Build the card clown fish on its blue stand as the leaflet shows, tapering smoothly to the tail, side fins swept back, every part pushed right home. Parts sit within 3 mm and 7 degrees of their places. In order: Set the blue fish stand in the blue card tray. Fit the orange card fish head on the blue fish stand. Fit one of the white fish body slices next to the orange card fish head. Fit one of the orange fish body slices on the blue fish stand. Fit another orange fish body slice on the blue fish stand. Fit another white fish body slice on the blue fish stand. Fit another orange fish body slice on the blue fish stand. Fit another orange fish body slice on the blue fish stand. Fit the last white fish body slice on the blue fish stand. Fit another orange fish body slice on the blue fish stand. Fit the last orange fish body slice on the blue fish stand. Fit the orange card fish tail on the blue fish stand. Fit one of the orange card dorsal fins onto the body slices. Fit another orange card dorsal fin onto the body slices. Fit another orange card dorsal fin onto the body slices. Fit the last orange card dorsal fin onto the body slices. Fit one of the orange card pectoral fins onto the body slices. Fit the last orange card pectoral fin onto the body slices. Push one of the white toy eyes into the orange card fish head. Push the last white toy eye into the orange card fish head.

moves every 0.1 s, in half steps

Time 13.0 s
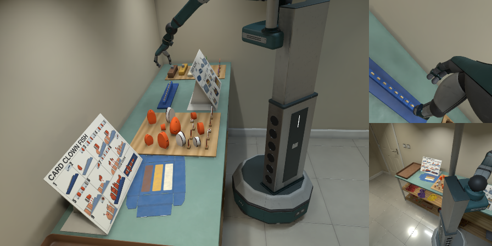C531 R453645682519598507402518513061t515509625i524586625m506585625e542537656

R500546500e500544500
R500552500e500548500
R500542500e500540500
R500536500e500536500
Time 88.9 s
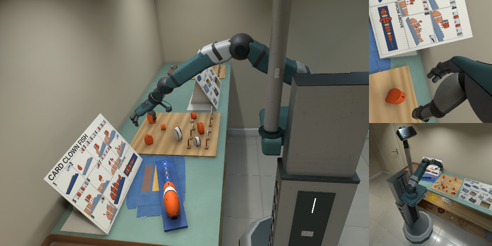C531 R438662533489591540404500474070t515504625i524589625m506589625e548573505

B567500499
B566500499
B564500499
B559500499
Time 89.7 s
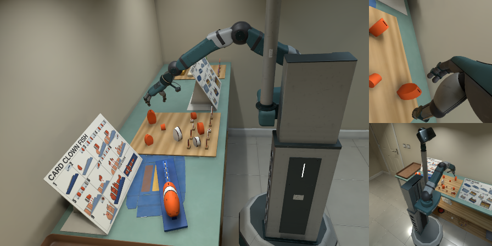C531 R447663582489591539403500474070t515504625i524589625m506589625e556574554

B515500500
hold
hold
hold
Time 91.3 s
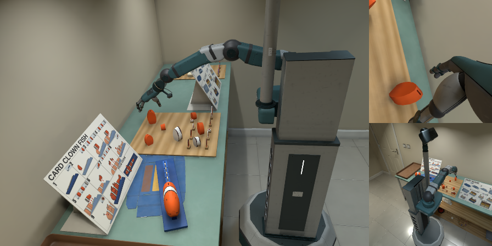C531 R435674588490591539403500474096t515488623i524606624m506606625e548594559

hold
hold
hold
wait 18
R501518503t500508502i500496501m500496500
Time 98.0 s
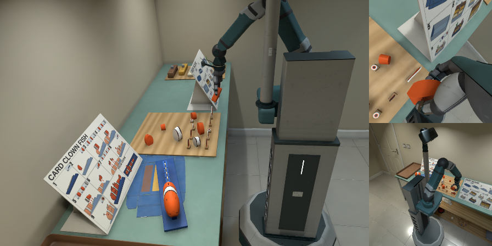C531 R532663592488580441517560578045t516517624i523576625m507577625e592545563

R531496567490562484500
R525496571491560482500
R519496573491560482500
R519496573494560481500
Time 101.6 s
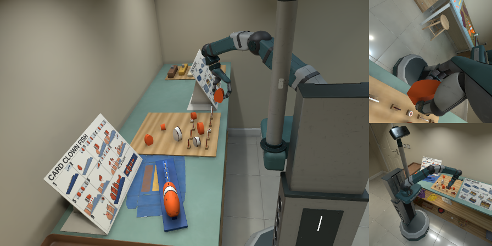C531 R533658574470593478589519458045t516517624i523576625m507577625e571579523

B427500502
B428500502
B429500502
B432500503
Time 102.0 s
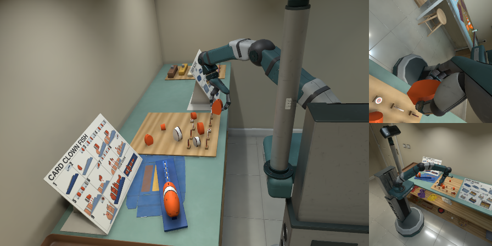C531 R527658542470593478589519459045t516517624i523576625m507577625e565579491

B434500502
B438500502
B441500502
B446500502
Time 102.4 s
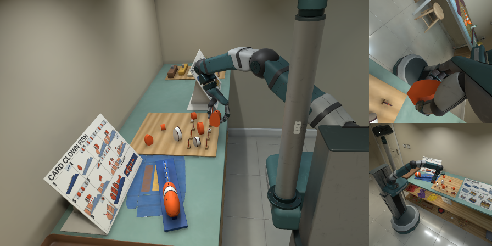C531 R523658514470593478589519459045t516517624i523576625m507577625e561579464

B450500502
B456500501
B462500501
B468500501
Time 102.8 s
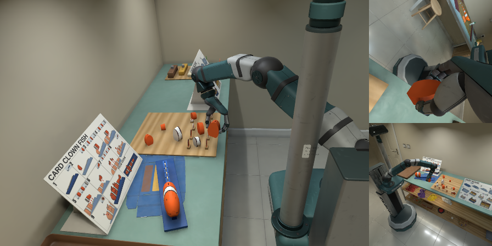C531 R519658494470593478590519460045t516517624i523576625m507577625e558579445

B473500501
B480500501
B487500500
B494500500
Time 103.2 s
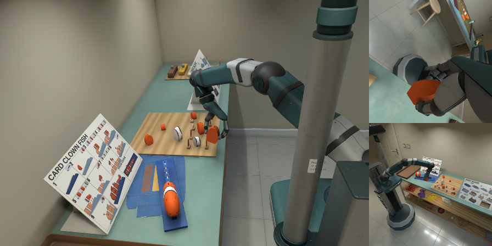C531 R517658485470593478590519460045t516517624i523576625m507577625e556579435

B500500504
B506500514
B511500527
R498500499 B516500540
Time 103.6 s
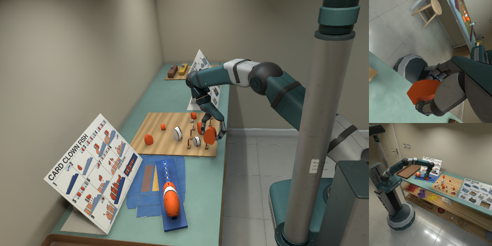C531 R513658484471593476591519464045t516517624i523576625m507577625e553579435

R496500498 B520500551
R498500499500500500500 B523501561
R498500499 B525501569
B527501573
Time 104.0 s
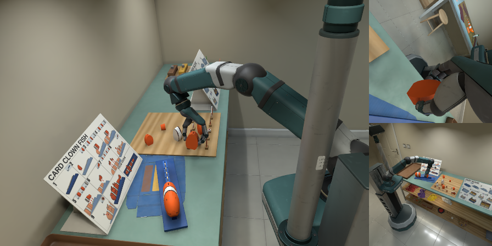C531 R492658476476593472596519480045t516517624i523576625m507577625e541579436

B529502576
B529502577
B528502573
B526501567
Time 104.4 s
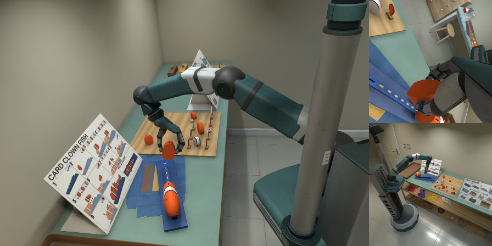C531 R469658462483593467598519503045t516517624i523576625m507577625e525579433

B523501561
B519501553
B515501542
R502500501 B511500528
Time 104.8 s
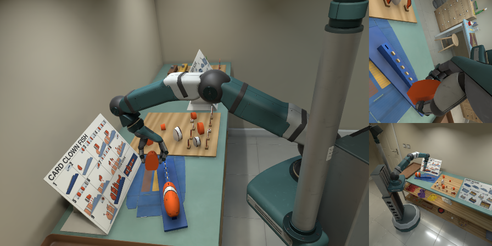C531 R454658448489593465596519519045t516517624i523576625m507577625e515579429

R503500504 B506500514
R502500505
hold
R502498501
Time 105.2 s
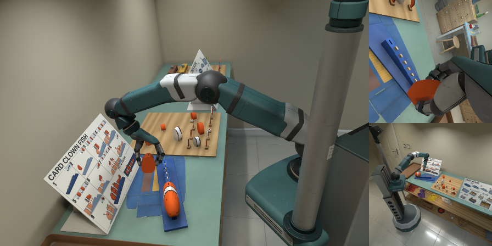C531 R452658446489593464596519521045t516517624i523576625m507577625e513579429

hold
hold
hold
R517508493498500495500
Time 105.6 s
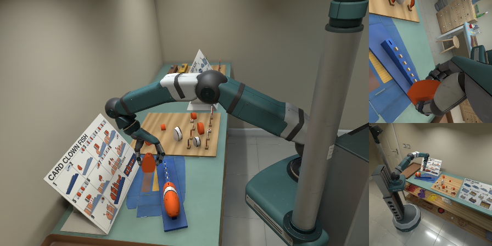C531 R453658446489593464596519521045t516517624i523576625m507577625e513579429

R535518484497500487500
R553534475497500480500
R563548469495500475500
R555558472496500478500
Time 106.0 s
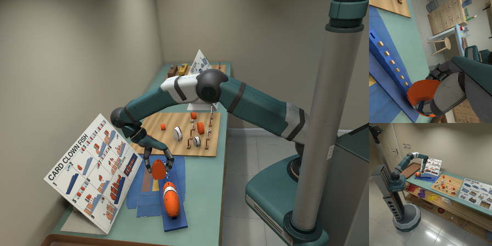C531 R464665441501592461598507520045t516517624i523576625m507577625e514578428

R540558478497498485500
R525550486497498492500
R511538492
R504522497501500498500i501494499m499493498
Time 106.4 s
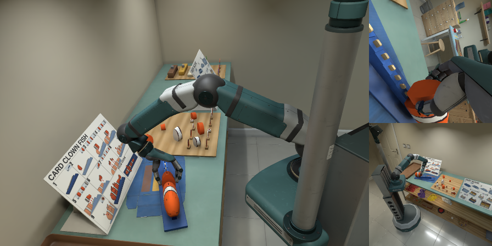C531 R470676438509591460598500521045t516517624i523576625m507577625e512582427

hold
hold
hold
R499500497
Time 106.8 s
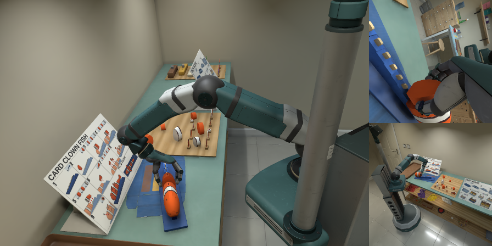C531 R470677438509591460598500521045t516516624i525576625m506577625e511582428

R499504493
R500506491
R501506494
R499508497500500500500
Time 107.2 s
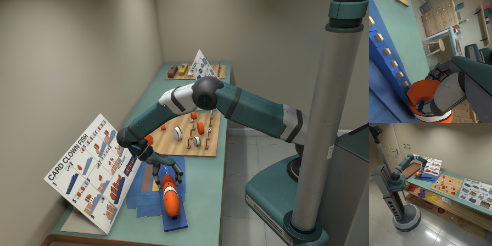C531 R470678436509591461598499521045t516516624i525576625m506577625e511583427

R500510500
R500512500
R500510500
R500510500
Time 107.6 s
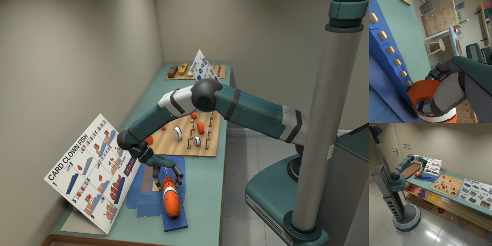C531 R469681436509591461598499521045t516517624i525576625m506577625e510584427

R500510500
R500510500
hold
hold
Rt501512499i499494500m500494499
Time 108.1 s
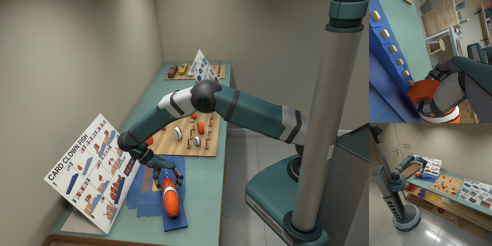C531 R470682436509591461598499521045t516516624i525576625m506577625e510585427

Rt500505500i499498500m500497500
Rt500499500i500501500m500501500
Rt500497500i501502500m500502500
Rt500496500i501504500m500504500
Rt500488500i500513500m500513500
Rt500480500i499521500m500521500
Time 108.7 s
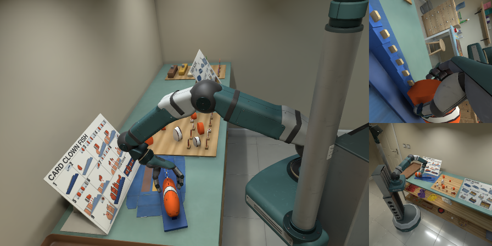C531 R469682436509591461598499521064t515507625i525587626m506587626e510585427

Ri499516500m500516500
Rt500491499
hold
hold
hold
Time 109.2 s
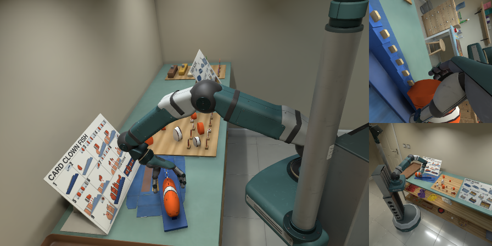C531 R469682436509591461598499521089t515494624i524599626m506599626e510585427

R500498500
R500482500
R502458501
R503438513495496506500
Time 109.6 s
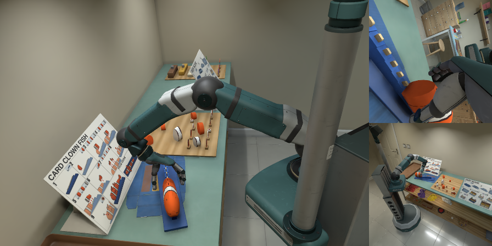C531 R470676436509591460598500522089t515494624i524599626m506599626e511583427

R504428531487490516500
R508448556479482528500
R509482574472472537500
R510502586474464543500
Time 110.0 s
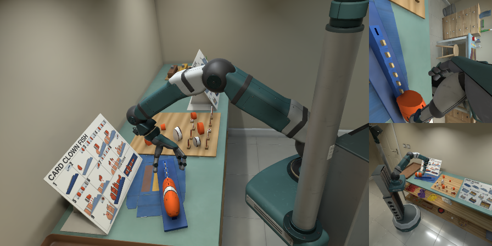C531 R471668449496584446590526535089t515494624i524599626m506599626e519572432

R509506588477460545500
R510506586485458544500
R508506585489454544500
R504506585494452542500
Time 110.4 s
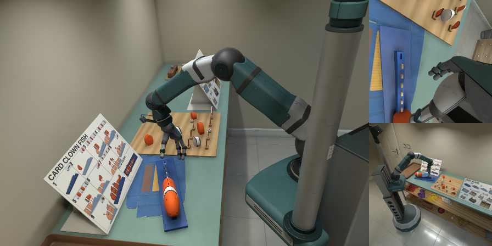C531 R473669468491575434561557556089t515494624i524599626m506599626e527568442

R502504584501450538500
R503502582504448536500
R504502581510446534500
R503502578513444531500
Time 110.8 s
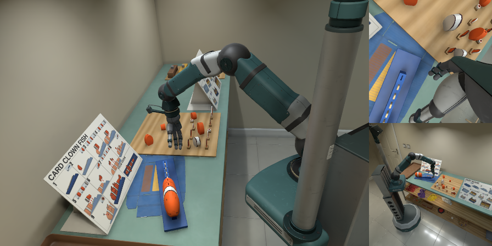C531 R475670487498576435518565574089t515494624i524599626m506599626e533567448

R502500575515444528500
R502500575520444523500
R503500573523442521500
R504500572525442517500
